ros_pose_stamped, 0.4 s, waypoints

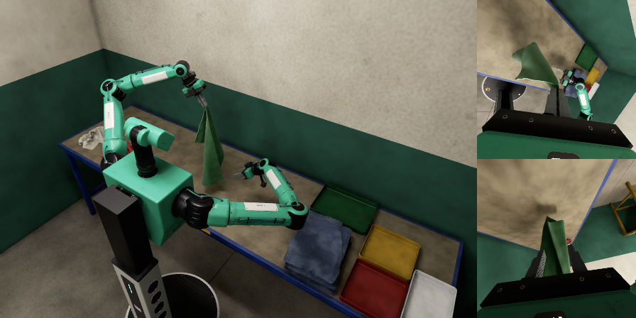R 569 -102 253, -5 82 -57, -100 -1 8, 46. L 565 113 620, 17 -47 -86, 29 -81 50, 3. Base. Camera -572 -878 1470, 64 44 -63, 56 -83 0
right_pose: {position: {x: 0.5686, y: -0.1021, z: 0.2527}, orientation: {x: -0.617, y: 0.638, z: 0.350, w: 0.301}}
right_gripper: {position: 0.0455}
left_pose: {position: {x: 0.5652, y: 0.1127, z: 0.6204}, orientation: {x: 0.951, y: 0.165, z: 0.044, w: 0.257}}
left_gripper: {position: 0.0027}
base: {forward: 0.0000, left: 0.0000, turn_left: 0.000}

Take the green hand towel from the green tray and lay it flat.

right_pose: {position: {x: 0.5887, y: -0.0648, z: 0.1858}, orientation: {x: -0.647, y: 0.552, z: 0.407, w: 0.333}}
left_pose: {position: {x: 0.5651, y: 0.1131, z: 0.6206}, orientation: {x: 0.951, y: 0.164, z: 0.045, w: 0.257}}
left_gripper: {position: 0.0021}
